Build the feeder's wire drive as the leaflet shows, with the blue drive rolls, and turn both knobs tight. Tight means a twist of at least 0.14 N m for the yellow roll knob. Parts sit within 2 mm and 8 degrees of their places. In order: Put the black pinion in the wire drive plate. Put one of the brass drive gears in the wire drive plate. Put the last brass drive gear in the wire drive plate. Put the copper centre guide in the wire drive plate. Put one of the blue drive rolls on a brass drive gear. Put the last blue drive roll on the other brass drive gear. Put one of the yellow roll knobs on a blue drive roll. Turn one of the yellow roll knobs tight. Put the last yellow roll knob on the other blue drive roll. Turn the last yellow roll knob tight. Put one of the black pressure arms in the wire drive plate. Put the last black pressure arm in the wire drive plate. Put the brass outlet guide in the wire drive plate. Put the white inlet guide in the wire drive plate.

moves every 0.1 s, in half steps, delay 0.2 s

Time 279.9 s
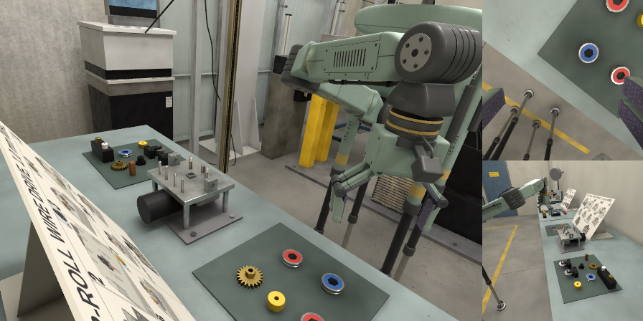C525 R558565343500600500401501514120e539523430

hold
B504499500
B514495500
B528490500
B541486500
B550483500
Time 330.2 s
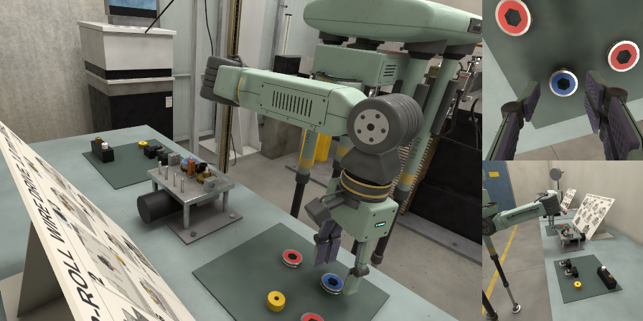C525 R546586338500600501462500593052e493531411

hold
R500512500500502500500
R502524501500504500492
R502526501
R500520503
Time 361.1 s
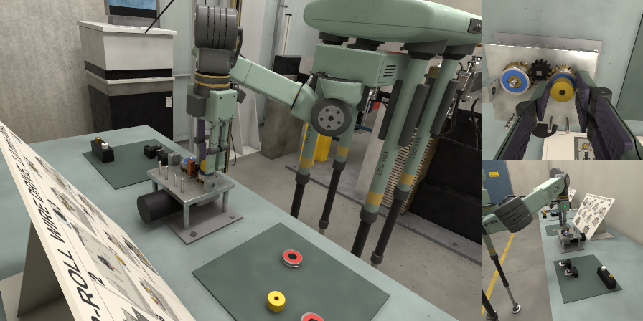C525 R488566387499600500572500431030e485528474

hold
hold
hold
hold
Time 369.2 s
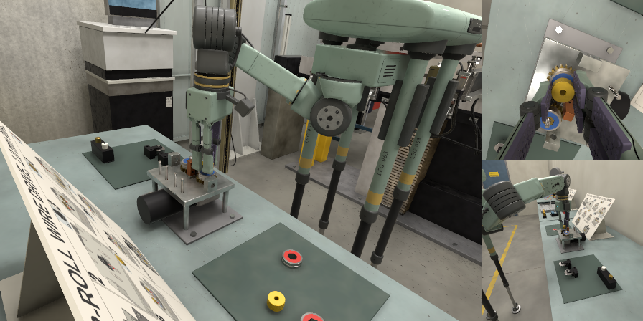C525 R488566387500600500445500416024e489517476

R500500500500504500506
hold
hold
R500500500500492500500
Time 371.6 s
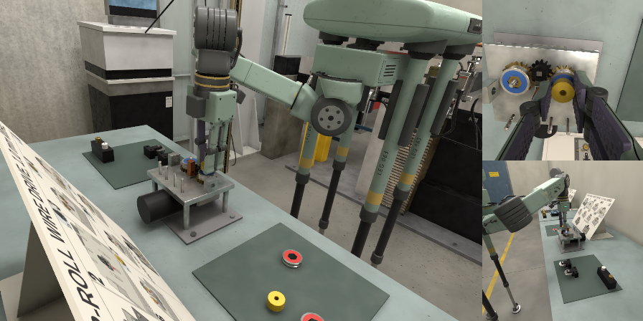C525 R488566387499600500573500431024e485527474

R500500500500608500500e518456509
R500500500500608500500
R500500500500610500500e513472503
R500500500500610500500e506486502
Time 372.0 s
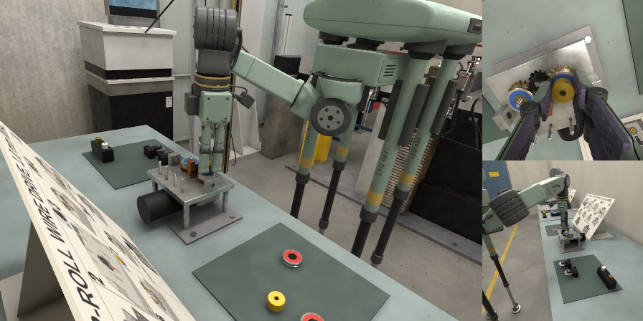C525 R488566387500600500525500403024e487521475

R500500500500608500500e498504499
R500500500500604500500e500500500
R500500500500564500500
R500500500500522500500
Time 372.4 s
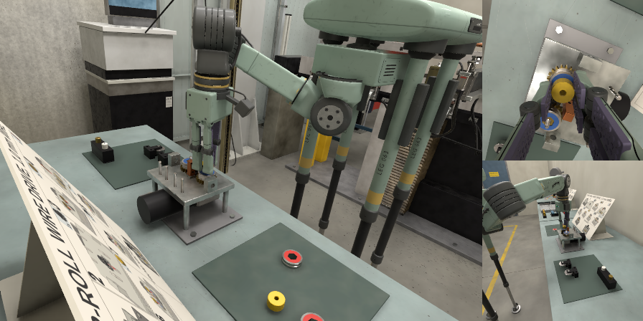C525 R488566387500600500446500416024e489518476

hold
hold
R502500501500500500510
R502500501500500500506
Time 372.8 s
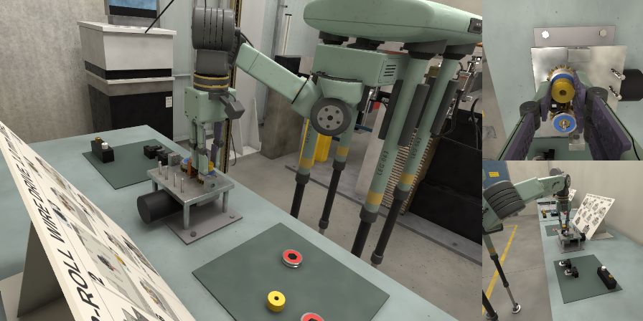C525 R488566386500600500424501435024e489517476

hold
hold
R498500499500474500500
R498500499500430500500
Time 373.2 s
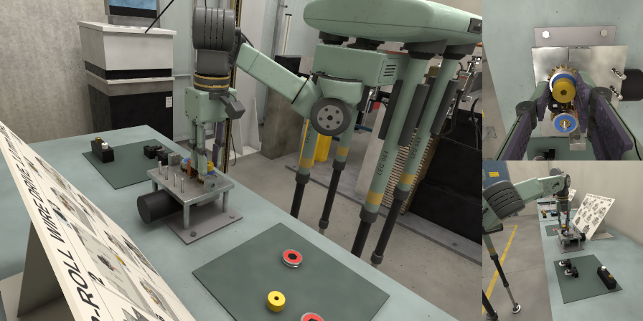C525 R488566387500600500424501435030e489517476

R500500500500402500500
R500500500500392500500
R500500500500388500500e486534492
R500500500500392500500e498506499
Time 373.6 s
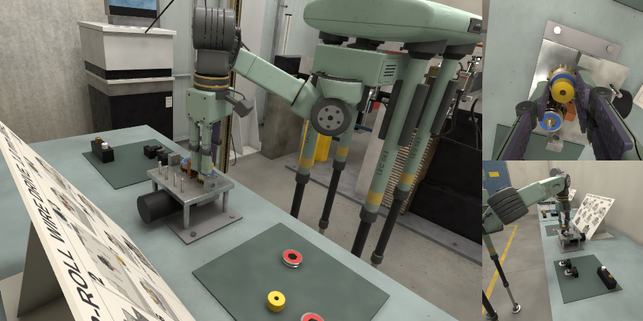C525 R488566387500600500459500409030e487522475

R500500500502392501500e498504499
R500500500502390501500e502494501
R500502500500414500500
R499500502500458500500
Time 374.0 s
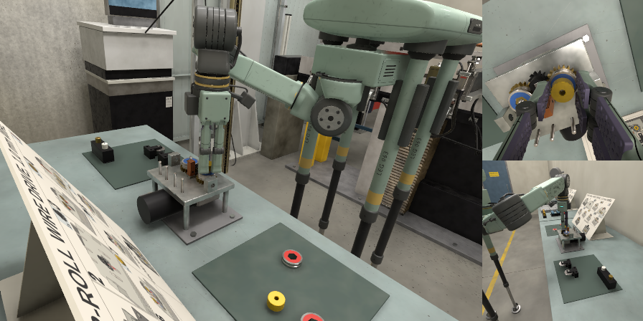C525 R488566387499600500540500409030e485526474

R500500500
R500500500500500500500
R500500500500500500482
hold
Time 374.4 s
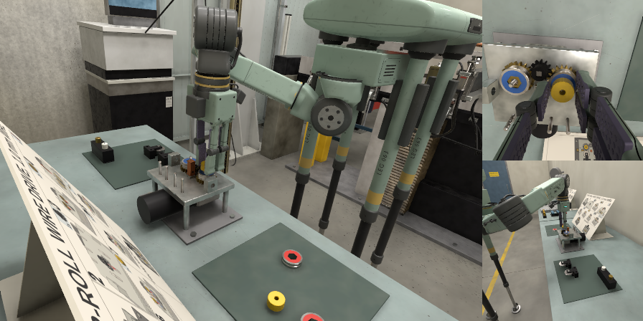C525 R488566387499600500572500431030e485527474

hold
hold
hold
hold
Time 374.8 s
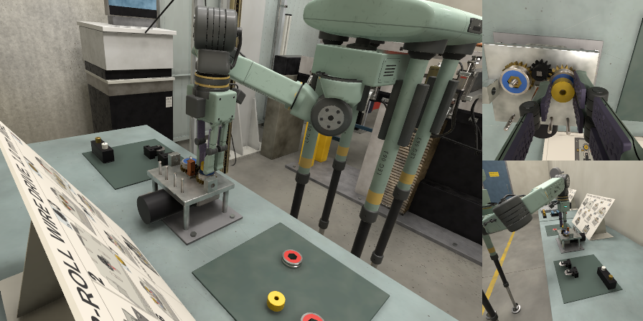C525 R488566387499600500572500431025e485527474

R501500498500526500500
R501500498500570500500e512468507
R500500500500600500500
R500500500500610500500
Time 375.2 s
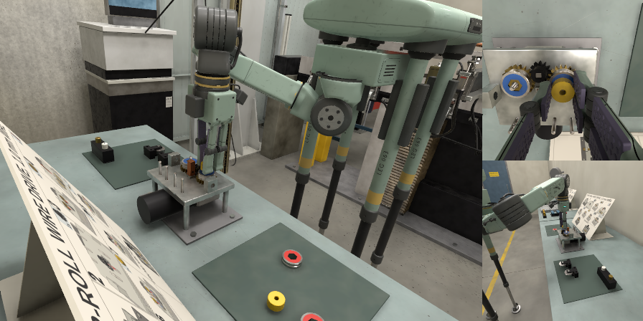C525 R488566387499600500562501421024e485526474

R500500500500612500500e516466505
R500500500500610500500e508484503
R500500500499608502500e497506500
R500500500499608502500e500500500
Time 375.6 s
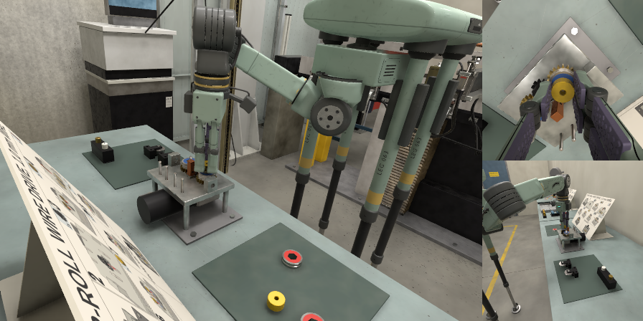C525 R488566387500600501483501401024e489517476

R500500500500584500500
R500500500500540500500
R500500500500510500510
R502500501500500500506
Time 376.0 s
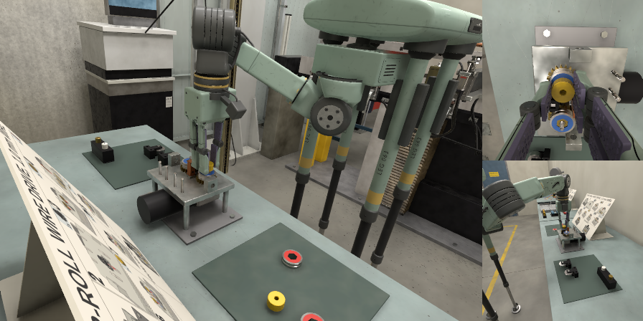C525 R488566387500600501425500434024e490516476

hold
hold
R498500499500474500500
R498500499500430500500
